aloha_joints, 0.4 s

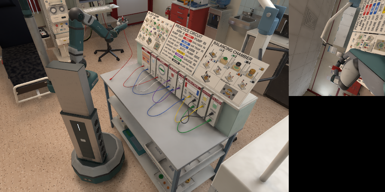R joints 24 6 133 -69 109, 566 -198 1448, 85 24 46, 29 -96 -4, 1, tips 17 35 106, 19 57 109, 7 46 62. Torso joints 772. Base. Camera -1048 -768 1978, 75 18 -64, 23 -97 0
[0.423, 0.104, 2.324, -1.210, 1.907, 0.02, 0.017, 0.035, 0.106, 0.019, 0.057, 0.109, 0.007, 0.046, 0.062, 0.772, 0.000, 0.000, 0.000]

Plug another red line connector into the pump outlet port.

[0.490, -0.106, 2.213, -0.853, 1.922, 0.00, 0.020, 0.048, 0.099, 0.021, 0.044, 0.100, 0.007, 0.046, 0.063, 0.772, 0.000, 0.000, 0.000]
